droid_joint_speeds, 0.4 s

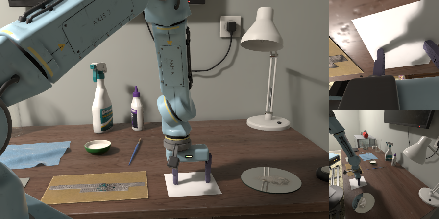R joints 10 53 13 110 -36 24 -23, 541 -9 13, 0 0 -100, 68 -74 0, 72. Torso joints 498. Camera -99 -473 399, 76 60 -24, 62 -79 -2

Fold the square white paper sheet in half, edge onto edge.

[0.00, -0.01, -0.01, 0.01, 0.00, -0.03, 0.01, 0.13, 0.000]
